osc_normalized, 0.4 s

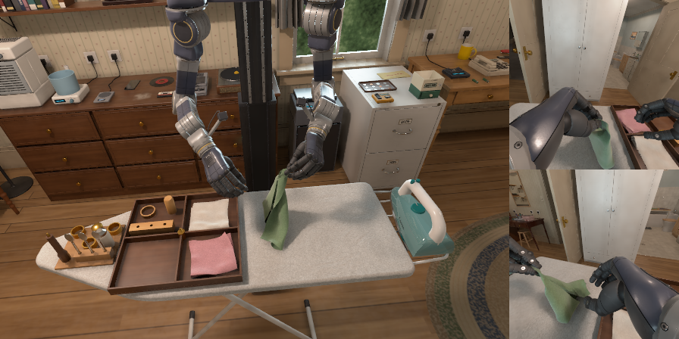R 453 -90 1040, 11 63 -77, 99 0 14, 28, tips 15 25 124, 21 68 125, 4 68 125, -12 69 122, -28 71 109. L 448 51 1069, 25 -73 -64, -97 -19 -16, 0, tips 15 -41 125, 22 -48 125, 4 -47 125, -13 -47 122, -28 -49 109. Base. Camera 1123 -77 1649, -77 3 -64, 8 100 -5

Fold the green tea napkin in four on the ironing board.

[-0.039, -0.024, -0.029, 0.018, -0.003, 0.002, 0.42, 0.000, 0.000, 0.000, 0.000, 0.000, 0.000, 0.000, 0.000, 0.000, 0.000, 0.000, 0.000, 0.000, 0.000, 0.000, -0.023, 0.044, 0.169, 0.147, -0.078, -0.046, 1.00, 0.000, 0.000, 0.000, 0.000, 0.000, 0.000, 0.000, 0.000, 0.000, 0.000, 0.000, 0.000, 0.000, 0.000, 0.000, 0.000, 0.000, 0.000]
